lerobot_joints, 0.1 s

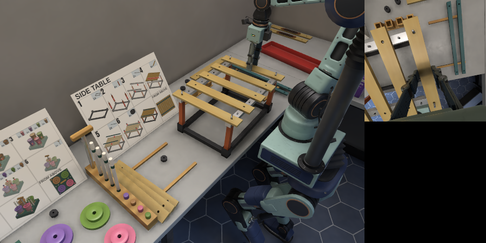R joints 114 28 109 119 -29 72 4, 341 -139 216, 1 -1 -100, 5 -100 1, 40. Torso joints 275. Base. Camera -172 908 880, 49 -55 -67, -75 -67 0
{"j1.pos": 113.7, "j2.pos": 28.3, "j3.pos": 108.9, "j4.pos": 119.5, "j5.pos": -28.7, "j6.pos": 71.9, "j7.pos": 4.2, "grip.pos": 29, "t1.pos": 275.4, "forward.pos": 0.0, "left.pos": 0.0, "turn_left.pos": 0.0}

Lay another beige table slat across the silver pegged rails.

{"j1.pos": 113.5, "j2.pos": 28.3, "j3.pos": 108.6, "j4.pos": 119.7, "j5.pos": -28.8, "j6.pos": 71.5, "j7.pos": 4.2, "grip.pos": 22, "t1.pos": 275.4, "forward.pos": 0.0, "left.pos": 0.0, "turn_left.pos": 0.0}
